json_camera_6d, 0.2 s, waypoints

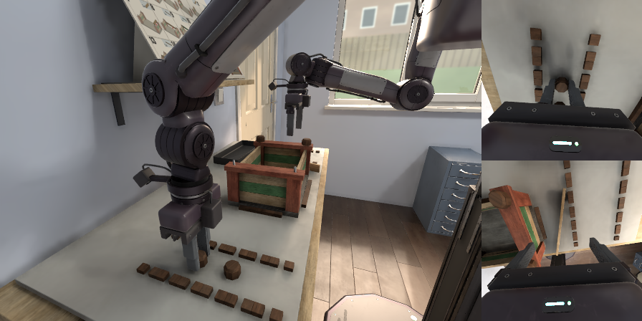R 191 -113 791, 3 94 34, 45 -32 83, 110. L -75 169 398, 3 94 34, 37 -32 87, 26. Camera 323, -3 -94 -34
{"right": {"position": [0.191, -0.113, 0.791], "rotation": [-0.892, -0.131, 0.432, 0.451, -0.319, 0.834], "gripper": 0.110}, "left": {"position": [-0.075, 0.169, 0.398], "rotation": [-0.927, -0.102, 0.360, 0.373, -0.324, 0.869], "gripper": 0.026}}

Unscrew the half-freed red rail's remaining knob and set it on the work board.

{"right": {"position": [0.191, -0.113, 0.791], "rotation": [-0.892, -0.132, 0.432, 0.451, -0.318, 0.834], "gripper": 0.110}, "left": {"position": [-0.074, 0.171, 0.398], "rotation": [-0.927, -0.103, 0.360, 0.373, -0.323, 0.869], "gripper": 0.000}}
